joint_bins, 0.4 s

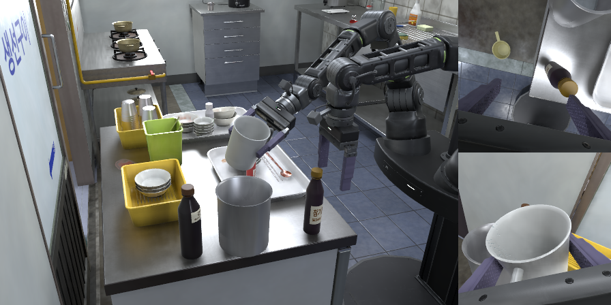R joints -36 31 -21 98 -8 -8 -26, 727 23 253, 85 36 -39, 50 -78 37, 96. L joints -29 26 -27 78 -9 80 6, 549 199 217, 0 0 -100, 0 -100 0, 110. Torso joints 535. Camera 1056 1050 777, -23 -86 -46, -96 27 -1

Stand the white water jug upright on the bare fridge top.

179 114 184 148 114 127 151 204 128 128 128 128 128 128 128 255 128
